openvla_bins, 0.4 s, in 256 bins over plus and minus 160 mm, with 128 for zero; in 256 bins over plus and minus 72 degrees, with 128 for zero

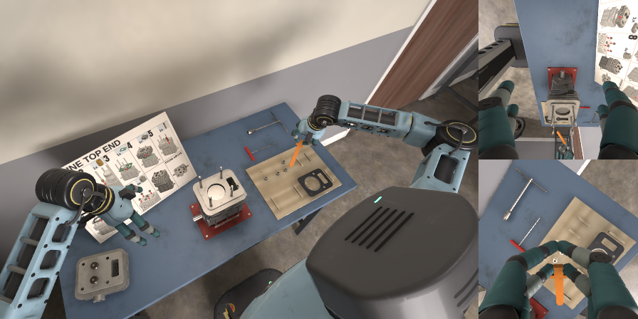R 236 -83 923, -6 25 97, 91 42 -5, 0, tips 18 -6 130, 19 6 130, -19 13 131, -19 -13 131. L -249 138 630, 22 40 89, -49 -75 45, 112, tips 19 67 131, 19 -66 131, -19 -66 131, -19 66 131. Base. Camera 923, 6 -54 -84

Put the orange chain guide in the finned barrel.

65 133 66 152 109 88 0 128 128 128 128 128 128 128 128 128 128 128 128 128 128 128 128 128 128 254 128 128 128 128 128 128 128 128 128 128 128 128 128 128 128
